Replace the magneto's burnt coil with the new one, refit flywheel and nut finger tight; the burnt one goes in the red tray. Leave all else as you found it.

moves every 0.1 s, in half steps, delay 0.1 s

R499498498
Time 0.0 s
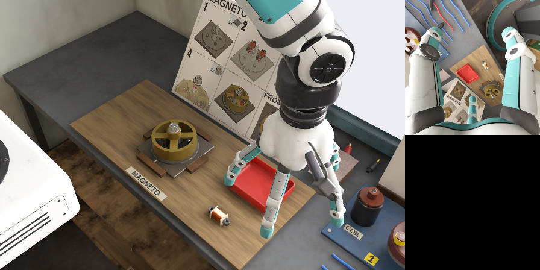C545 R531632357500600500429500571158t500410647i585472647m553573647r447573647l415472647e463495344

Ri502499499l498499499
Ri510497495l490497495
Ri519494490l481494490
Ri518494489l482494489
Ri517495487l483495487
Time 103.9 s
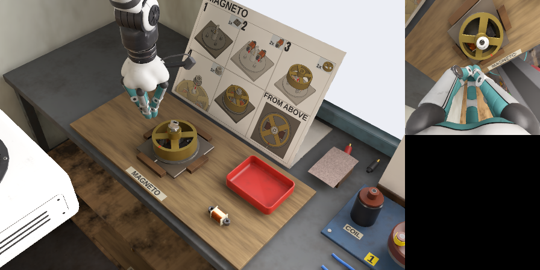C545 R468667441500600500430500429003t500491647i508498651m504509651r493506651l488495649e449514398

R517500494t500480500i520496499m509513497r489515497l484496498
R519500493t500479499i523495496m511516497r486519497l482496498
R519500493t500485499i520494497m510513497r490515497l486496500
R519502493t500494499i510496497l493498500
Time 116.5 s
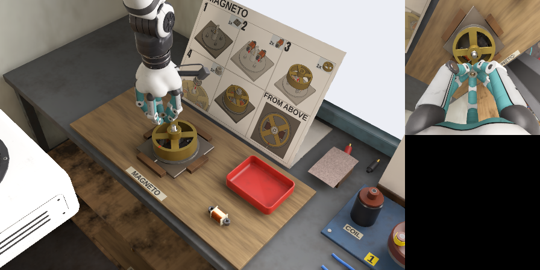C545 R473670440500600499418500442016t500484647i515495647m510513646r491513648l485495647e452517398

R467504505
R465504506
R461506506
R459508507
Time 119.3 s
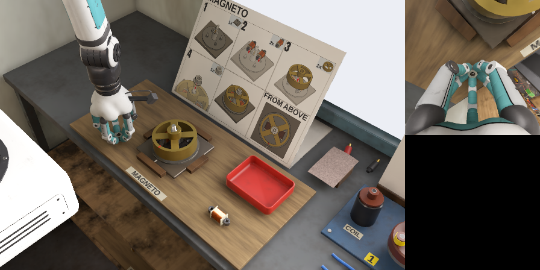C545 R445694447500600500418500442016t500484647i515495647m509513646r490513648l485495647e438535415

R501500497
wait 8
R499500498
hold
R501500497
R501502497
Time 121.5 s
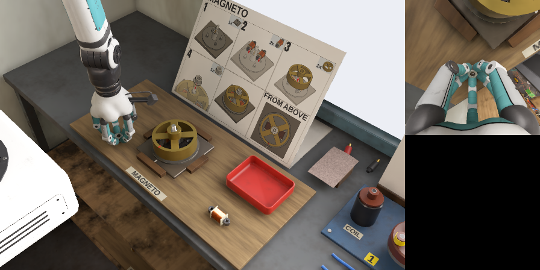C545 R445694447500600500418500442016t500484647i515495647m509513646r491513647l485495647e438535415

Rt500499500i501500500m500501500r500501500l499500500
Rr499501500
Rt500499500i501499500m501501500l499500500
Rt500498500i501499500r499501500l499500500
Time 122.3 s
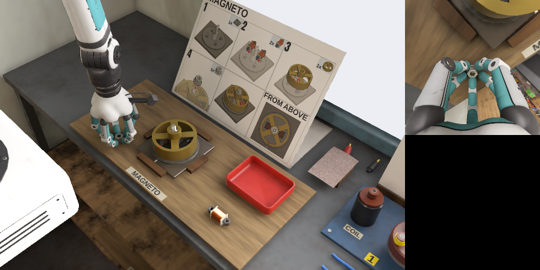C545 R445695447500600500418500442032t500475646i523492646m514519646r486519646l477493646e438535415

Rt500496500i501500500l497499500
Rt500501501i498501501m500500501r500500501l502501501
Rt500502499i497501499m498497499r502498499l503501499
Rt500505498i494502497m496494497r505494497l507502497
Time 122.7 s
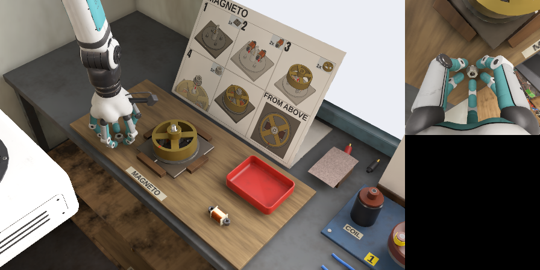C545 R445695447500600500418500442035t500473646i524492646m514520646r485521646l475492646e438535415

Rt500505498i494502497m496494497r505493497l506502497
hold
Rt500496502i505499503m503504503r497504503l495498503
Rt500498502i504499503r497504503l497499503
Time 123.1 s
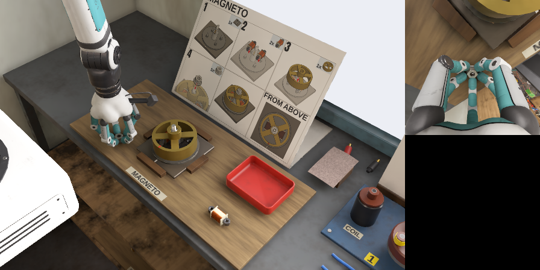C545 R445695447500600500418500442025t500477645i519494644m511515644r488516644l480493644e438535415

Rt500500501i500500501m500500501r500500501l500500501
Rt500504498i494502497m497495497r504495497l506502497
Rt500501499i496501498m498497498r502497498l503501498
R499494498500502500500t500482504i516495504m510515504r490514504l484495504
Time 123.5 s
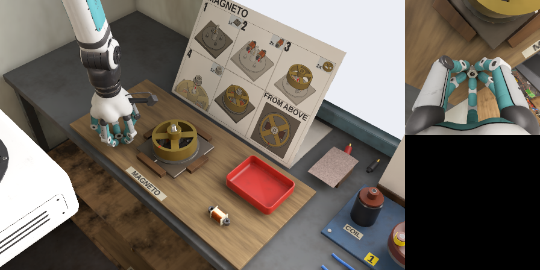C545 R445695447500600500418500442023t500478645i518494644m511514644r489515644l481494644e438535415

R499486498t500457504i543486505m527537505r473536505l458486505
R501482497500502500500t500453501i551483501m532544501r468543501l450484501
R501480497500504500500t500466498r477532498l463488498
R501476497500504500500i522493497r488517497
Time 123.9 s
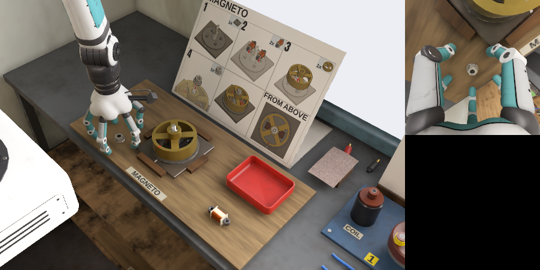C545 R444692447500600500417500444123t500429648i562480649m540556648r460555648l435479648e437533414

R501472497500504500500t500495498
R501468497500504500500i504499499
R501466497500506500500
R501464497500506500500
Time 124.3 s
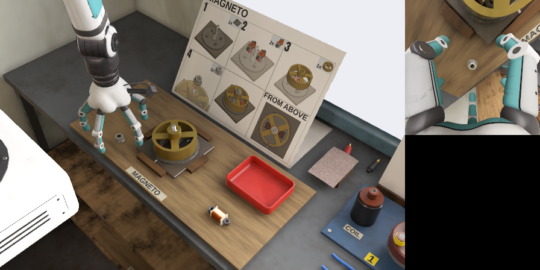C545 R445685447500600500415500447136t500424646i573476647m544561646r455562647l428477647e437527411

R502462499500506500500
R501462497500506500500
R503464496500508500500
R507464497500508500500
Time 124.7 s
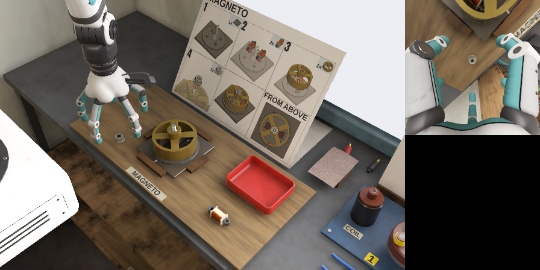C545 R445678447501600500413500451136t500424646i573476647m545561646r455562647l428476647e436521407

R514466493500510500500
R521472492500514500500
R525476492500516500500
R531484490500516500500
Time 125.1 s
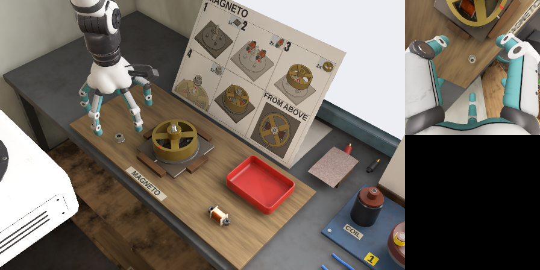C545 R449672446501600500408500460136t500424646i573476647m545561646r455562647l428476647e438517403

R532488489500516500500
R534494488500516500500
R535496490500514500500
R535498490500514500500
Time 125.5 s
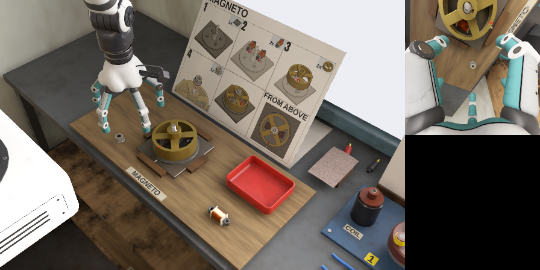C545 R457670444500600500404500471136t500424646i573476647m545561646r455562647l428476647e443516401

R535498490500516500500
R535498490500516500500
R535498490500516500500
R534498488500516500500
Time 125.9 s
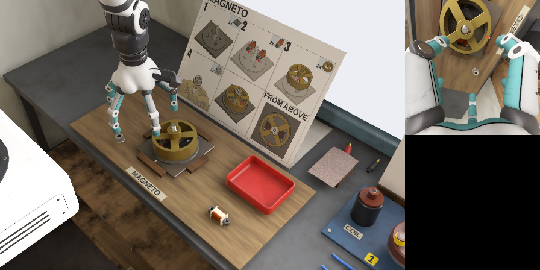C545 R464670442500600499401500483136t500424646i573476647m545561646r455562647l428476647e447516400

R534498488500514500500
R535498490500514500500
R535498490500516500500
R532498489502514499500
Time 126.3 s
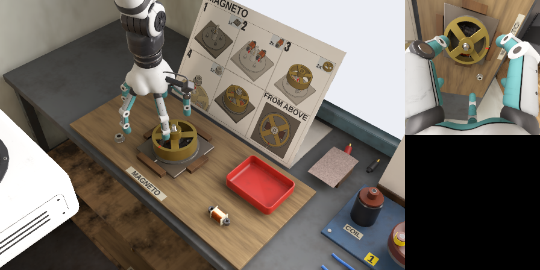C545 R472670440499600499400499495136t500424646i573476647m545561646r455562647l428476647e452517399

R529498490501512497500
R524498490499510498500
R521498492500510500500
R517498494500508500500
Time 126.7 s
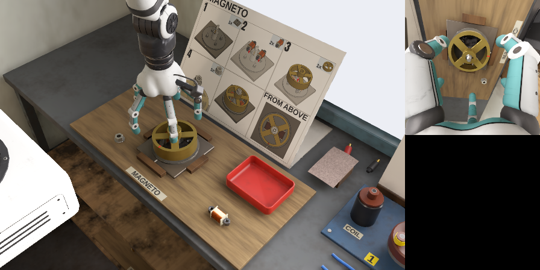C545 R478670439500600499400500503136t500424646i573476647m545561646r455562647l428476647e455517397

R513498494500506500500
R511498495500504500500
R508498494500504500500
R508498494500504500500
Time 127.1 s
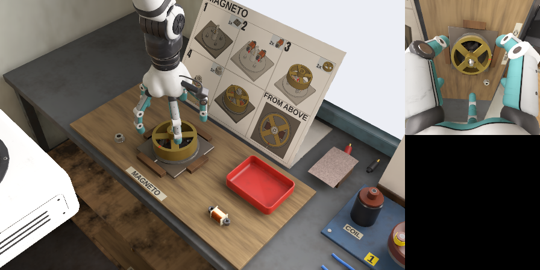C545 R480670438500600499400500507136t500424646i573476647m545561646r455562647l428476647e456518397

R506498495500504500500
R505498496
hold
hold
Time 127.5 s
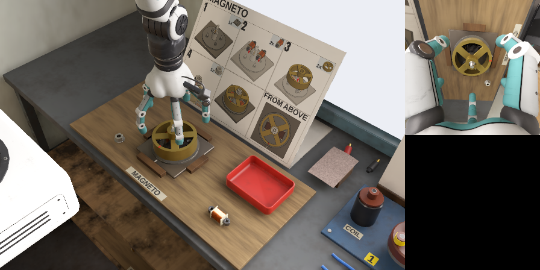C545 R481670438500600499400500509136t500424646i573476647m545561646r455562647l428476647e457518396

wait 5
R499504498t500503500i499500500m499499500
R499510498i497501500m499498500r502498500l503501500
R501516497t500505501i495502501m496495501r503496501l505501501
R502518499t500500501i499500500m499499500r500499500l500500499
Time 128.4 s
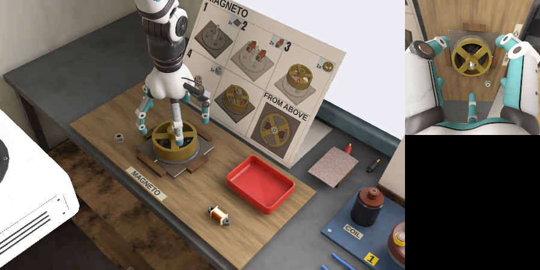C545 R481672438500600499400500509132t500427646i571477647m544560646r456561647l429477647e457519398

R500520500i499500500m499499500r500499500l501500500
R499524498t500502500i494502500m497495500r503495500l505502500
R498526496t500500499i499500500m501501500r500500499l501500500
R500528496i501500500l499500500
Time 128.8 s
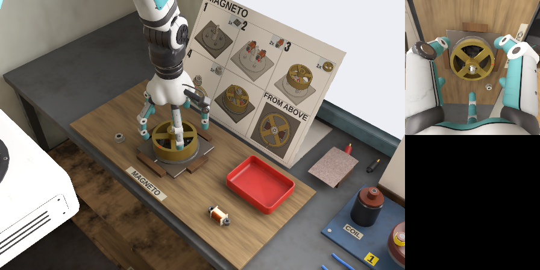C545 R481677438500600499400500509125t500428647i567478647m541556647r458557647l433478647e459523400

R501526497t500498500i503499500
R501522497
R499518498
R499516498
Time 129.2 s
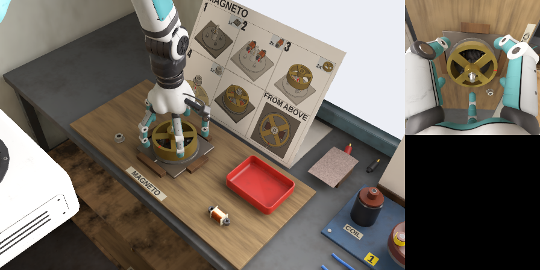C545 R481683438500600499400500509131t500426647i569478647m543559647r457559646l431477647e460528402

R499512498
R501508497
R501506497
R501506497
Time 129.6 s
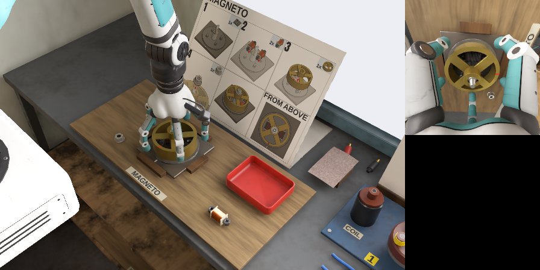C545 R481686438500600499400500509131t500426647i569477647m543559647r457559646l431477647e461530403

R499506498
R499504498
hold
hold
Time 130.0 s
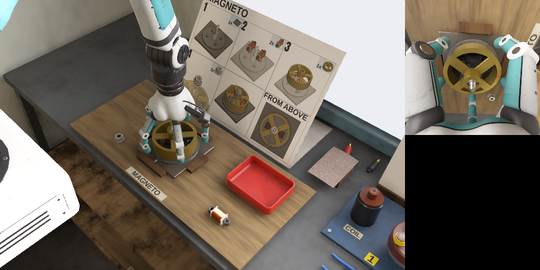C545 R481687438500600499400500509131t500426647i569477647m543559647r457559646l431477647e461531404

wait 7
Rt500505500i498501500m498498500r503497501l502501500
Rt500507500i496501500m497496500r504495501l504501500
hold
Rt500502500i496501500m497496500r503496500l504501500
Ri496501500m497496500r502497500l504501500
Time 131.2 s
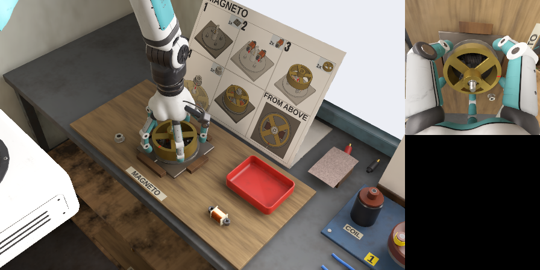C545 R481687438500600499400500509119t500433647i566479647m540555647r461554647l435479647e461531404

Rt500501500i496501500m497496500r502497500l504501500
Rt500502500i496501500m497496500r503496500l504501500
Rt500503500i496502500m497496500l504502500
Rt500503500i496502500m497496500r503496500l504502500
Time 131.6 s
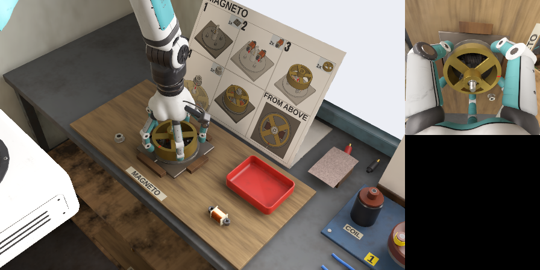C545 R481687438500600499400500509111t500435647i561480647m537550647r463550647l439480647e461531404

Rt500503500i496502500m497496500r503496500l504502500
Rt500503500i496501500m500499500r500500499l504501500
Rt500504500i501500500m500501500r500501500l500499500
Rt500502500i495501500m497496500r503496500l505501500
Rt500511499i482506498m488484498r512484498l517506498
Rt500520498i470510495m481474494r518475495l530510495
Rt500523497i467511493m479471492r520472493l533511493
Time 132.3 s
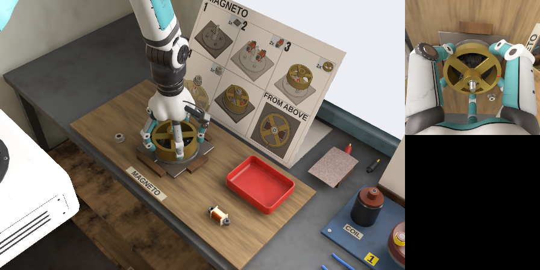C545 R481687438500600499400500508103t500439647i557482647m534548647r465548647l443481647e461531404

R501498497m480472492
hold
hold
hold
hold
hold
R503498496
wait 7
R501496497
R501494497
R503492496500502500500m481471492r520473492l532512492
R503490496
R501488497502502499500
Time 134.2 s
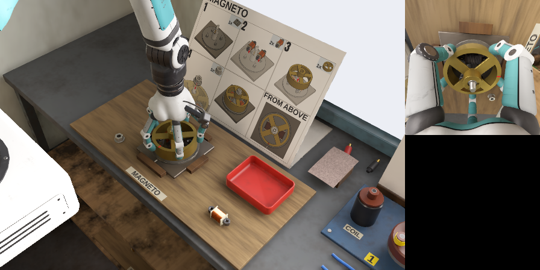C545 R481687438500600499400500509103t500440647i557482647m534548647r465548647l443482647e461531404

R501486497
R501486497
R501488497500502500500
R503488496
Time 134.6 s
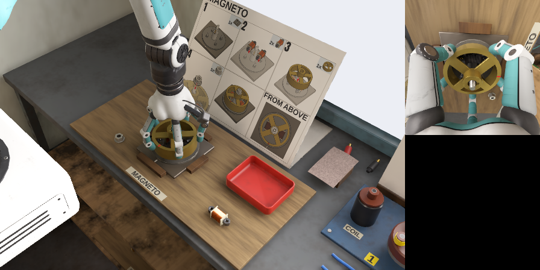C545 R481686438500600500401500510103t500440647i557482647m535548647r466548647l443482647e461530403

R503488496
R501488497
R501488497500502500500i467509493l532512493
R501488497
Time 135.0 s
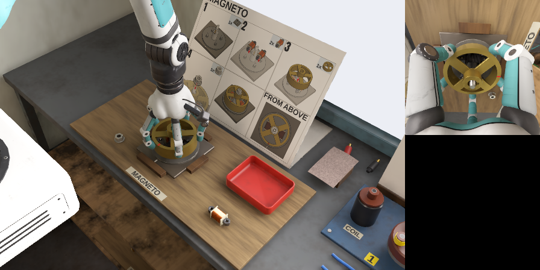C545 R481685438500600499401500511103t500440647i557482647m535548647r466548647l443482647e460529403

hold
hold
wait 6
R501488497
R501484497
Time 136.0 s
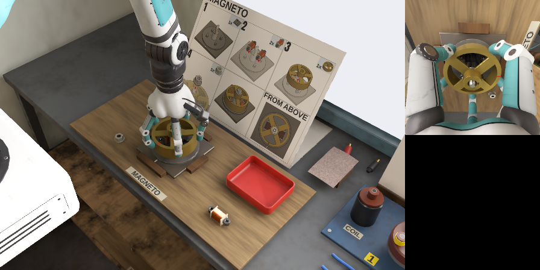C545 R481685438500600499401500512103t500439647i557482647m535548647r466548647l443482647e460528403

R501482497
R503484496
R501484497
R501482497
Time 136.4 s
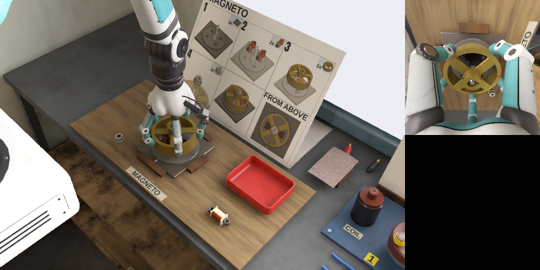C545 R481683438500600499401500512103t500440647i557481647m535548647r466548647l443482647e460527402

R501482497
R501484497500502500500i468511493l532511493
R500484500
R500484500
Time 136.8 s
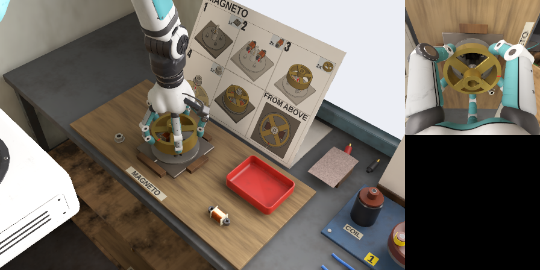C545 R481681438500600499401500513103t500439647i557481647m535547647r466548647l443482647e459525401

R499478498
R500478496
R501482497
R501484497
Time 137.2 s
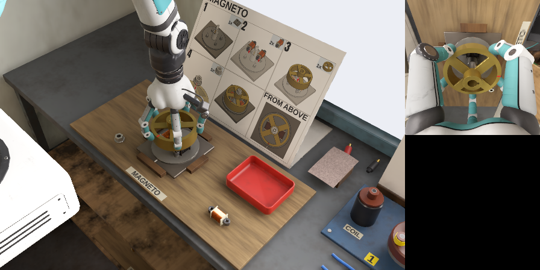C545 R481678438500600499401500513103t500439647i557481647m535548647r466548647l443482647e459523400

R500484500
R499484498500502500500
hold
hold
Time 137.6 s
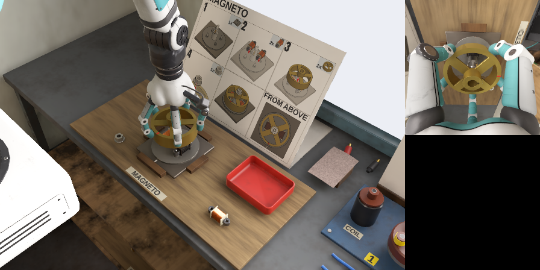C545 R481676438500600499401500514103t500439647i557481647m535548647r466548647l443482647e458522399

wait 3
Rr519472493
hold
hold
R501488497
R501482497
R501478497
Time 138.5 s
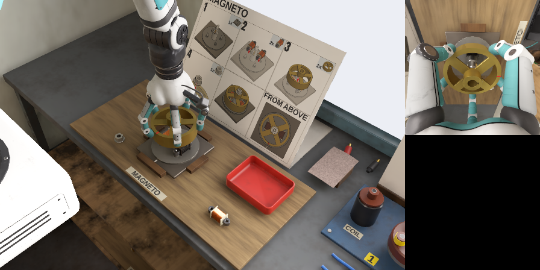C545 R481675438500600499401500514103t500439647i557482647m535548647r466548647l443482647e458521399

R500476496
R499472498
R499468498
R500464500
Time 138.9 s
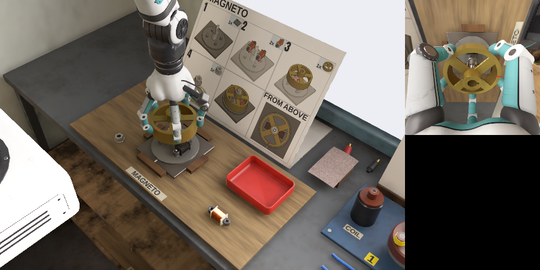C545 R481671438500600499401500514103t500439647i557482647m535548647r466548647l443482647e456518397

R496464502
R489466510
R481472520
R475482530
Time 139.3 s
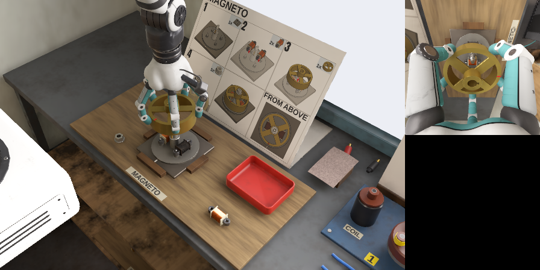C545 R480665440500600499401500514103t500439647i557482647m535548647r466548647l443482647e453514395

R468490535
R466492539
R465492542
R465494542503500501500
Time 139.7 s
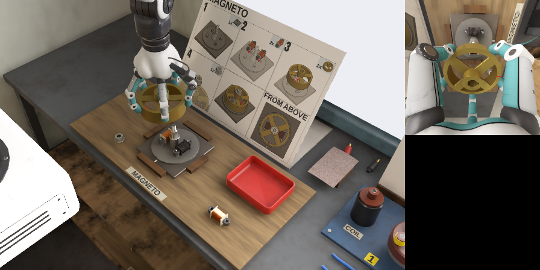C545 R473664449500600499401500514103t500439647i557482647m535548647r466548647l443482647e449516399

R464494540
R463492542
R463492542
R463494542
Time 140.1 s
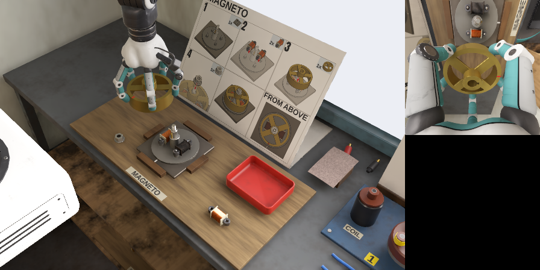C545 R465664459500600500401500514103t500439647i557482647m535548647r466548647l443482647e444518403

R463494542
R464492544
R463494542
R462496541
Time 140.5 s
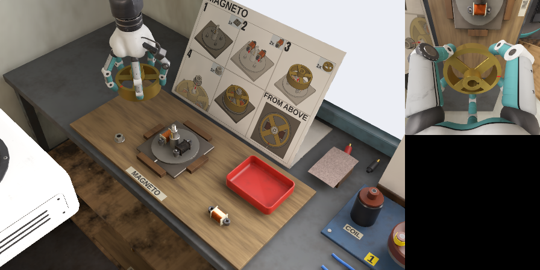C545 R456664468500600499401500514103t500439647i557482647m535548647r466548647l443482647e439522407

R466502539
R476520527
R487536515
R495544504
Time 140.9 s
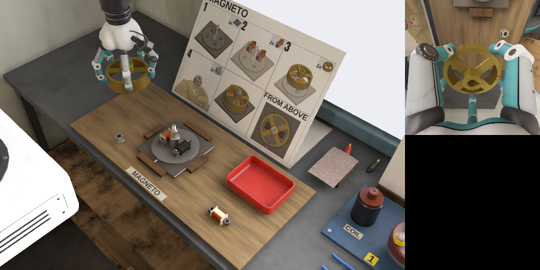C545 R450668476500600499401500514103t500439647i557482647m535548647r466548647l443482647e437529412

R500542500
R500538496
R500534496
R501528497
